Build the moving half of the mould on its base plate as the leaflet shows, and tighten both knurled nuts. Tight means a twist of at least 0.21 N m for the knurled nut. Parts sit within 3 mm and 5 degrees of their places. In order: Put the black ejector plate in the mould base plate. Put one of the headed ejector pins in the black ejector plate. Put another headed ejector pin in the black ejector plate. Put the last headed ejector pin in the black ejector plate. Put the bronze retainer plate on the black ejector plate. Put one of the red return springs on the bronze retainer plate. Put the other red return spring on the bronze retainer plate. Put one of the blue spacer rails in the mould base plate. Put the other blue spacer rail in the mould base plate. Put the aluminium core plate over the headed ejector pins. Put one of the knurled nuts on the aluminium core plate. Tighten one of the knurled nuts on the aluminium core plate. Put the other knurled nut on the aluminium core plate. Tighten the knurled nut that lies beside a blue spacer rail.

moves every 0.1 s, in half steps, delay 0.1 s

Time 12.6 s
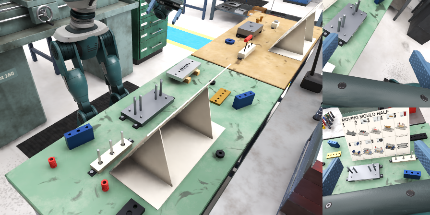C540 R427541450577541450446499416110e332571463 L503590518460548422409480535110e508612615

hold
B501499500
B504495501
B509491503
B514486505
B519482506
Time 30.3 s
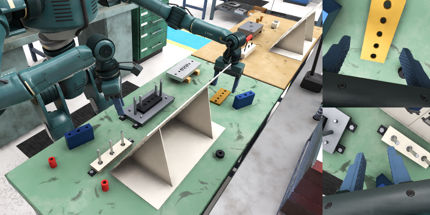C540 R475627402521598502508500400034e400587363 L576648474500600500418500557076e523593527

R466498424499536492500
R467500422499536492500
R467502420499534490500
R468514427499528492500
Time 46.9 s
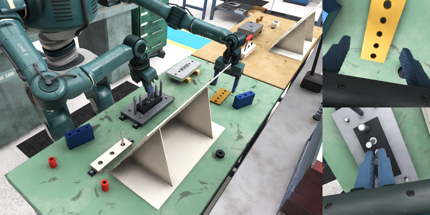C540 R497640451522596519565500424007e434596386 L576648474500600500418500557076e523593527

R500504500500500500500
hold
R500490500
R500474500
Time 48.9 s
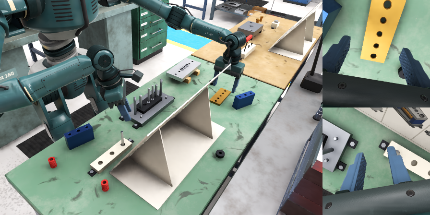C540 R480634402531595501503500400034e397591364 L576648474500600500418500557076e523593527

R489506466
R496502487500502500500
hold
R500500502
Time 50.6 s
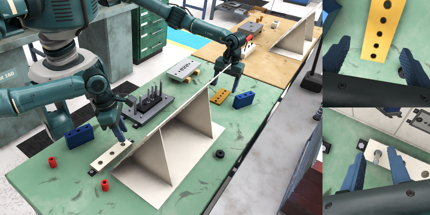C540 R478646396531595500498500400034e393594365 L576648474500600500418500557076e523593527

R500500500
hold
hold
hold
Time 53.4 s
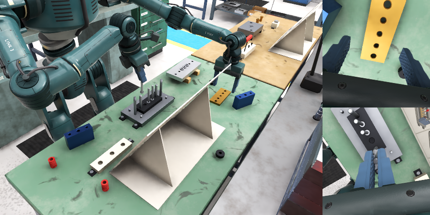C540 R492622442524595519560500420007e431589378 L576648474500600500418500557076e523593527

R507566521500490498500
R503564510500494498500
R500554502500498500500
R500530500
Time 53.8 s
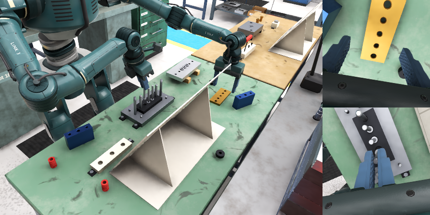C540 R493635446523595520566500425007e429595381 L576648474500600500418500557076e523593527

R500510500
hold
hold
R502504500
R502508502
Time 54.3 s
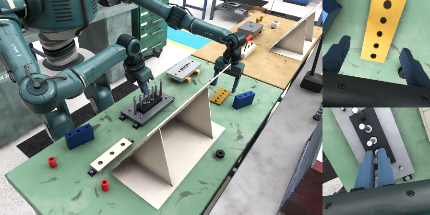C540 R493637446523595520566500425007e429595381 L576648474500600500418500557076e523593527

R500512502
R500512502
R500512500
R500510500
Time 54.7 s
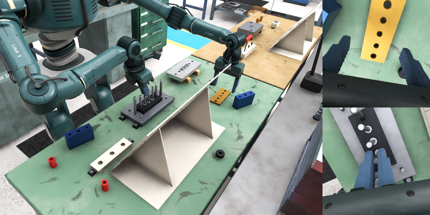C540 R493640447523595520566500424007e429597382 L576648474500600500418500557076e523593527

R500506500
R500506500
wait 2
R500506500500500500515
R500506500500500500513
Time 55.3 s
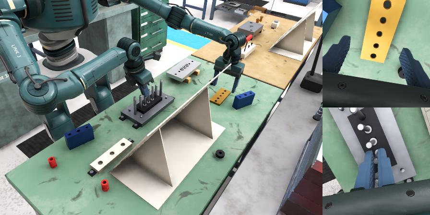C540 R493640447523595520566500425010e429597382 L576648474500600500418500557076e523593527

hold
hold
R500490500 L496508497
R500476500 L493522495500502500500
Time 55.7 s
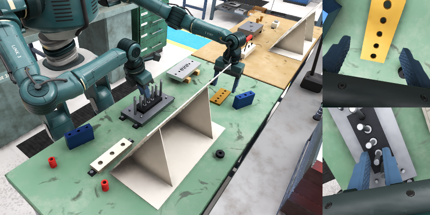C540 R493640447523595520566500425020e429597382 L576649474500600500418500557076e523593527

R498464498 L491536495
R495458495 L493542495
R484462484500502500500 L494540497
R468474467500506500500 L498530500
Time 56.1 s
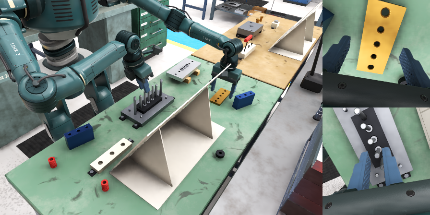C540 R492632445524595520565500424020e429593379 L574657473500600500419500558076e521596526

R451490447500514502526 L500518500500502500460
R437500430500524502500 L500508500
R430508423500530502500 L500502500500500500500
R428508421500532500500
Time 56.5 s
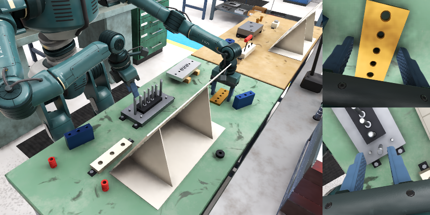C540 R479631431526595516552500415043e413593370 L574660473500600500419500559058e521597525

R427508419500534502500 L500498500
R425508418498536502500
R427508419498536502500
R427510421500534502500
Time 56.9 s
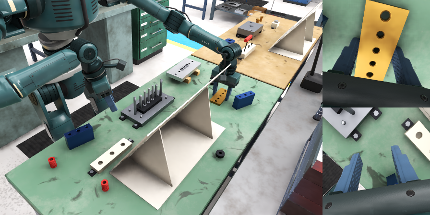C540 R463633414528596508528500404046e389590362 L574660473500600500419500559050e521597525

R427510419500534502500 L500490500
R425508418500534502500 L500476500
R425506418500534502500 L500460498
R425508420500534500500 L500452498
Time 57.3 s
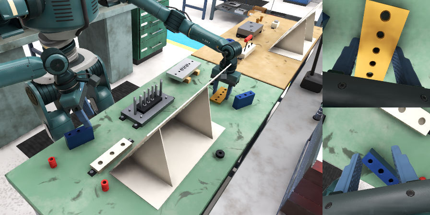C540 R447635396528596501503500400046e364579362 L574656473500600500419500559050e522595526

R425510420500534500500 L500450500
R425514420500534502500 L502454500e503492505
R433524430500528502500 L500468500
R447538444500516502500
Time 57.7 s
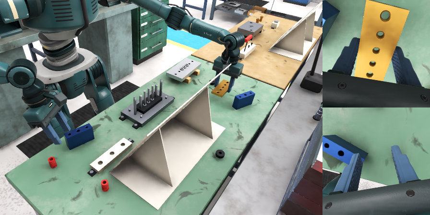C540 R432638380527596494479500402046e346565367 L574647473500600500419500559050e523594527

R465544461500508500500 L500496500
R483542479
R495530493
R498514500
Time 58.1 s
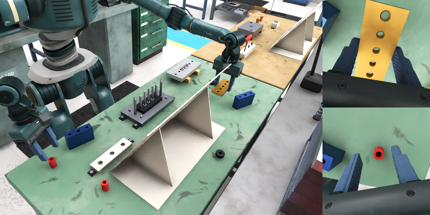C540 R427647374527596493476500403046e344563368 L574647473500600500419500559050e523594527

hold
hold
R500500500
L498486500
L496468497
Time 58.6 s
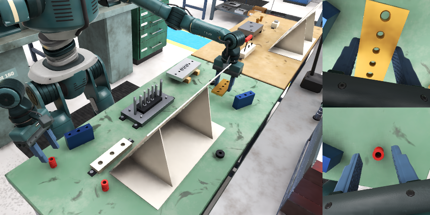C540 R427647374527596493476500403046e344563368 L574647473500600500419500559050e523593528

L489450494
L475440488
L458440482
L441450475
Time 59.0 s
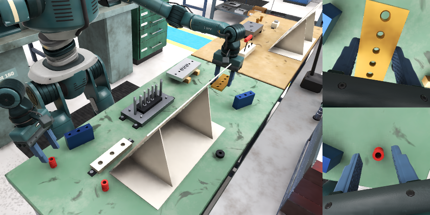C540 R427647374527596493476500403046e344563368 L571637471500600500419500559050e524591530

L424466469
L412478463e499502510
L403486458500502502500e505488509
L397492457e507482505
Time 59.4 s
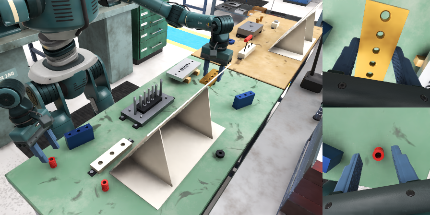C540 R427647374527596493476500403046e344563368 L554630464501600500419500559050e524591532

L393496456e505490493
L393496456e505494482
L393494454e506488473
L393496454500502500500e505490462
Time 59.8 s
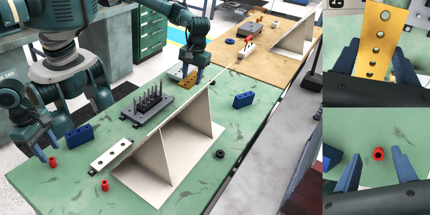C540 R427647374527596493476500403046e344563368 L531630456500600500419500559050e525589528

L395496455e504490456
L399496457e501492450
L414494463e501492454
L437496475e501488462
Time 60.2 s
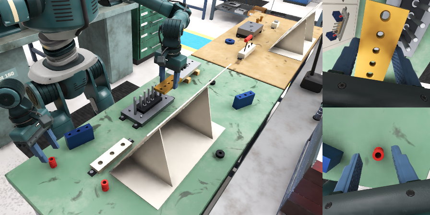C540 R427647374527596493476500403046e344563368 L509629447501600501420500560050e525587518

L464496485e503486478
Le503490492
hold
L500498500
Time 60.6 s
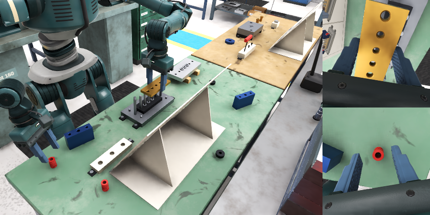C540 R427647374527596493476500403046e344563368 L502629444500600500420500560050e525585515

hold
L491498507
L477502517500502500500
L470506526
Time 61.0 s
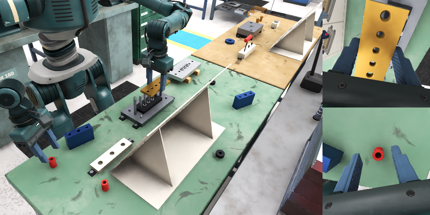C540 R427647374527596493476500403046e344563368 L501630445500600500420500560050e525586516

L470510526500504500500
L477514519
L489516508
L498514502
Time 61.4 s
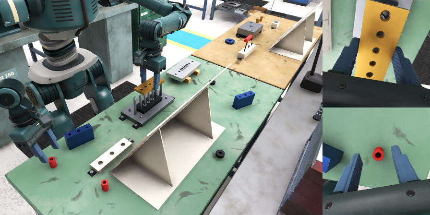C540 R427647374527596493476500403046e344563368 L496633450500600500421500562050e525588518

L500514500
L500516500
L500516500
L500510500
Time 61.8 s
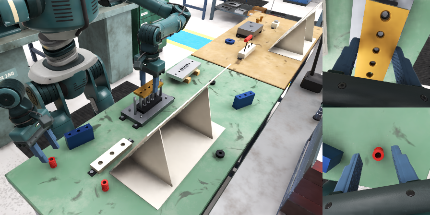C540 R427647374527596493476500403046e344563368 L495637450500600500421500562050e524590519

hold
hold
hold
L500514500
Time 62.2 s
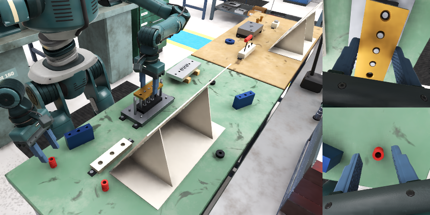C540 R427647374527596493476500403046e344563368 L495637450500600501421500561050e524590519

L500528500
L502542500
L502550500
L502544500
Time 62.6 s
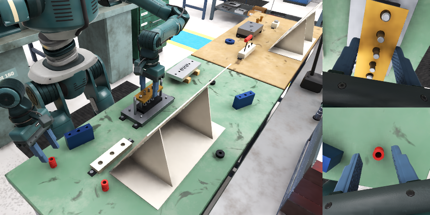C540 R427647374527596493476500403046e344563368 L495644450500600500421500561049e523593520

L502534500
L502524500
L502516500
hold
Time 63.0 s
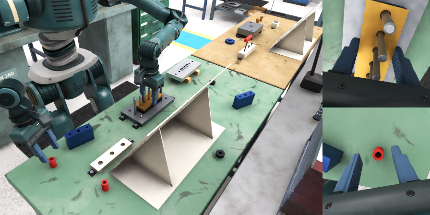C540 R427647374527596493476500403046e344563368 L495651450500600500421500561050e522595521

hold
L502506500500500500514
L502506500500500500512
hold
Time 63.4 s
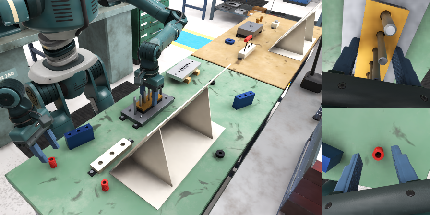C540 R427647374527596493476500403046e344563368 L496651450500600500421500561056e522595521

hold
R500502500 L498496500
R498516500 L498484500
R498532500 L500468498
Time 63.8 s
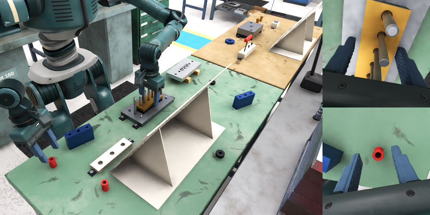C540 R427647374527596493476500403046e344564368 L495651450500600500421500561061e522595521

R498542500 L508448501
R498542498 L516432502500498500540
R498536500 L528432504498492502540
R500524500500500500462 L540442504495484503540
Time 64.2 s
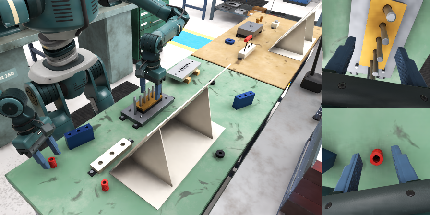C540 R426656374527596493476500403046e346568367 L498639450500600499420500560068e524589521

R500512502 L558454506493478505537
R500504500 L572466506491472505500
L584480508489468505500
L591492511489466505500
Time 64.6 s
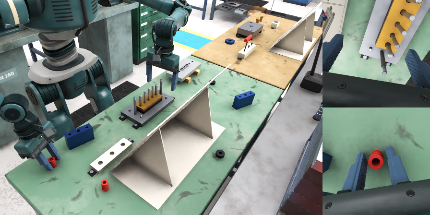C540 R426659374527596493476500403022e346569367 L511630451497600494411500545104e526585529

L593502511489466505500
L594508509488466502500
L594512509488466502500
R500496500 L596514510488466502500
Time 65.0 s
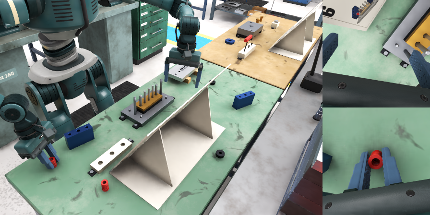C540 R426659374527596493476500403019e347569367 L531631453497599484402500521110e526584537

R502478502 L596514510488466500500
R507456505 L595514512488466498500
R520446513500496500500 L596514510488466498500
R537444522500490500500 L596514510488466498500
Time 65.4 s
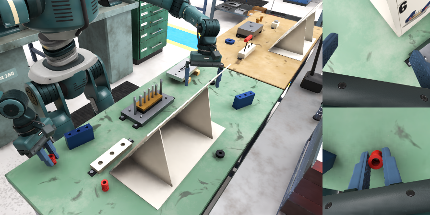C540 R427652375527596493476500403019e346566367 L552634455501597475400500495110e525584539

R554452532500480500500 L596514510486466496500
R565462540500472502500e550536479 L598514510487464494500
R557474537500474502500 L597516512489464494500
R545482527500482500500 L596514510489468494500
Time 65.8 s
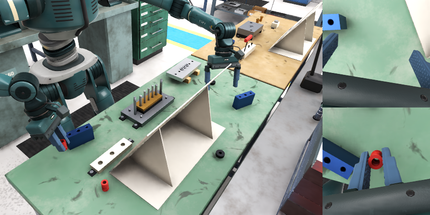C540 R439643382527596497492500400019e355573364 L573637457510594468405500469110e525585537

R524492516500490498500 L592514509491472495500
L585510510493476495500
L566508507
L544506504498496498500
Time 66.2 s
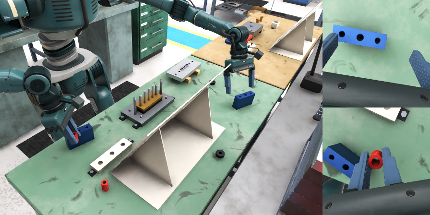C540 R443641385528596499498500400019e357575363 L592640459519592465413499451110e526585528

L522502499
hold
hold
hold
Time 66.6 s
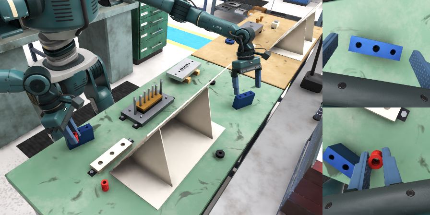C540 R443641385528596499498500400019e357575363 L596641459520591464413500451110e527584525

R517494510500494500500
R535488521500486500500
R556482534500476502500
R568476544500470502500
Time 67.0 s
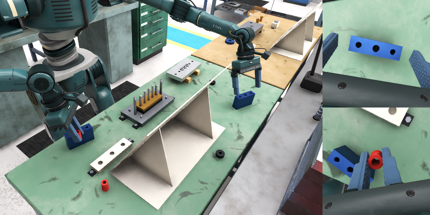C540 R448640388528596501505500400019e365579361 L596641459520591465413500451110e527584526

R578472548500466500500
R584472550500464500500
R583472552500464500500
R583470552500466500500
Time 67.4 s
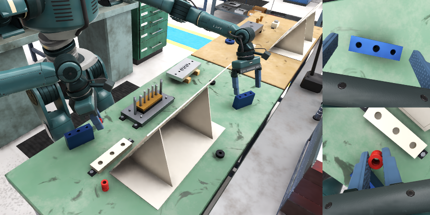C540 R465634398526596508531500405019e387586361 L596641459520591465413500451110e527584526

R580472550500466498500
R574474547500470498500
R561478539500480500500
R546484529500490500500
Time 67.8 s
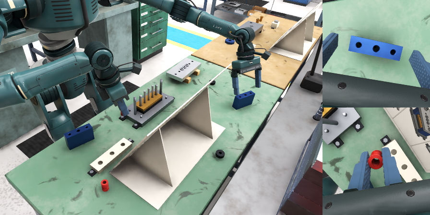C540 R482628409524596514552500414019e407587364 L596641459520591465413500451110e527584526

R526490516
hold
hold
hold
